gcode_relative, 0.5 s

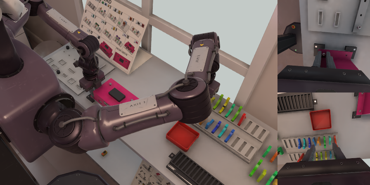R 570 -309 184, 0 0 -100, -1 100 0, 55. L 378 124 30, 0 0 -100, 100 1 0, 15. Base. Camera -72 -594 1038, 46 44 -77, 69 -73 0

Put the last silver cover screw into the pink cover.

T1 G91 G1 X0.2 Y-0.3 Z-0.2
T2 G91 G1 X17.4 Y17.3 Z52.7
